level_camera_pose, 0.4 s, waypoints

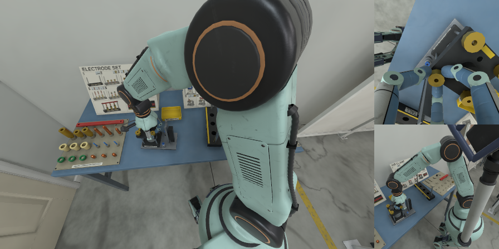R -167 512 316, 0 100 0, -11 0 99, 20, tips 0 -18 147, 15 8 147, -16 11 147. Base. Head -24 54. Camera 1520, 0 81 58, 100 0 0
R458628329500600500489500599020t500500500i500500500m500500500 B500500500 E500500

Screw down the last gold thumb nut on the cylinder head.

R458628329500600500489501599038t500491500i508505500m492503500
